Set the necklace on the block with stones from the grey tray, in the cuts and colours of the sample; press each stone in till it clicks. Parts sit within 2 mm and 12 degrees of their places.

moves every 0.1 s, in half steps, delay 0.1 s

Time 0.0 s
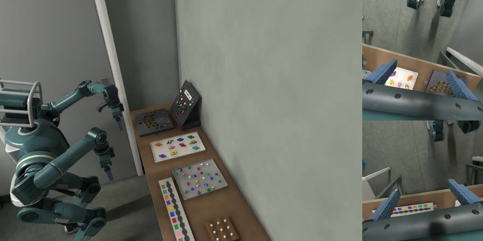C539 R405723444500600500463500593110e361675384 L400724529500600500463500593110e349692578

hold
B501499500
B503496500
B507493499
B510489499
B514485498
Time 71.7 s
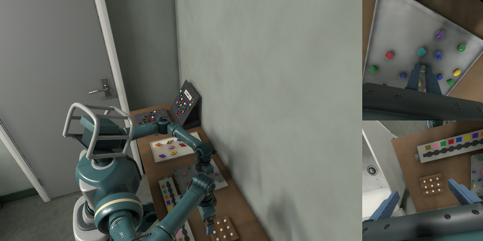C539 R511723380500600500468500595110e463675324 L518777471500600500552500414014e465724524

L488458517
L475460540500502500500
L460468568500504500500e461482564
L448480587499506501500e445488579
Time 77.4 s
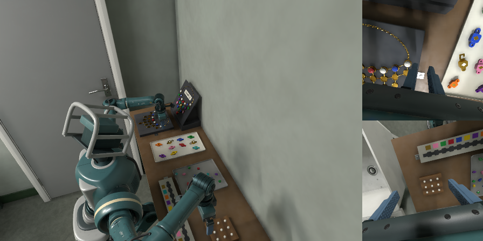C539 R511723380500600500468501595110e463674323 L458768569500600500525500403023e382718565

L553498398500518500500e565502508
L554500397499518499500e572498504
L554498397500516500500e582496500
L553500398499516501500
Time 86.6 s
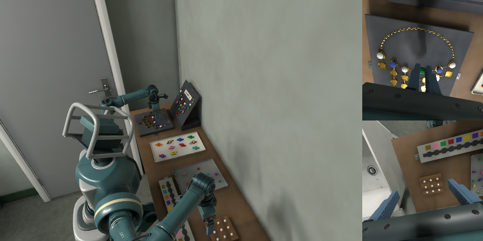C539 R511723380500600500468500595110e463675323 L443768600500600499524499403013e377718564

L452502595501490501500
L461502578501492499500
L473500556501496499500
L488500531503498500500
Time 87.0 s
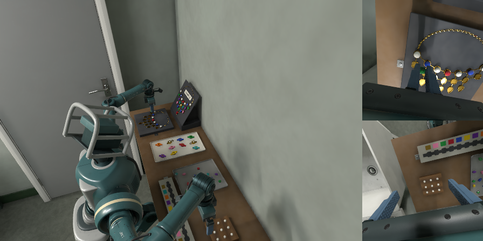C539 R511723380500600500468500595110e463675323 L434768618501600499530499405013e380718565

L495500513501498501500
hold
hold
hold
L500512500
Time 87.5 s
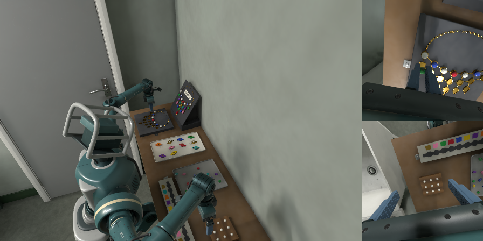C539 R511723380500600500468500595110e463675323 L432768620500600500531500405013e381719565

L500522500
L500526500500502500500
L500520500
L500516500
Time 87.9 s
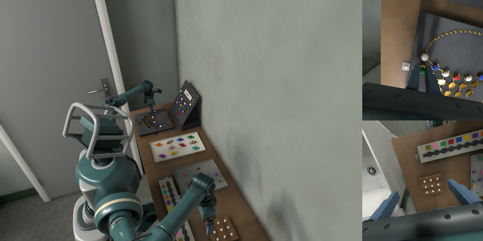C539 R511723380500600500468501595110e463675323 L432772620500600500530500405013e381719565

L500512500
L500512500
L500510500
L500510500
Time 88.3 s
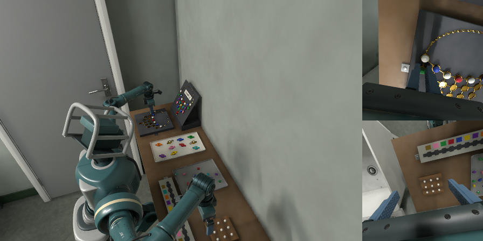C539 R511724380500600500468500595110e463675323 L432774620500600500530500405013e381719565

hold
hold
L500504500
L500500500
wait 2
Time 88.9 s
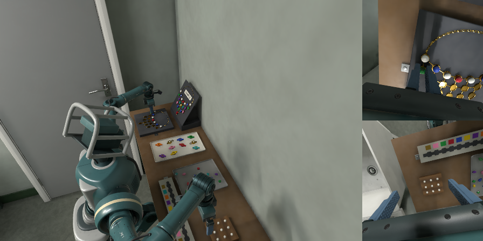C539 R511723380500600500468500595110e463675323 L432774620500600500530500405013e381719565

L500502500
L501504499500500500515
L500504500500500500506
hold
L500500500
L501498499
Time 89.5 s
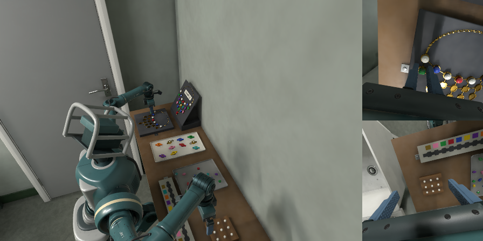C539 R511723380500600500468500595110e463675323 L432775620500600500530500405019e381719565

L500484500
L501470499
L506470486500502500500
L512478469500508500500
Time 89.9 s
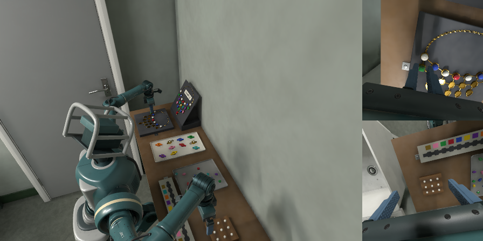C539 R511723380500600500468501595110e463675324 L433770619500600500530500404019e381719565

L526486443500516500500
L537492419500524500500
L546496402500528500500
L547496395500528500500
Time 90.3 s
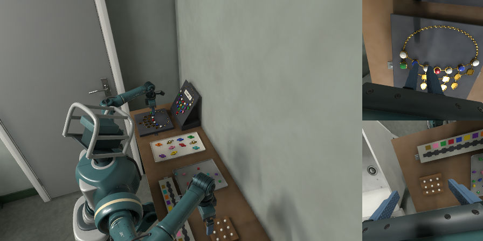C539 R511723380500600500468501595110e463675324 L440768604500600501515501401019e376718564

L549498394497528500500
L547500393497530500500
L549502391499530501500
L549500391500530500500
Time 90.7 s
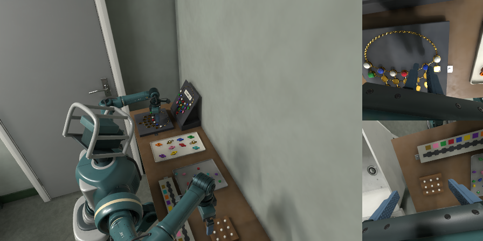C539 R511723380500600500468501595110e463675324 L450768582500600500494500400019e377718564

L550500393499530499500
L549500394499530499500
L550502393499530501500
L550500393499530501500e563510509
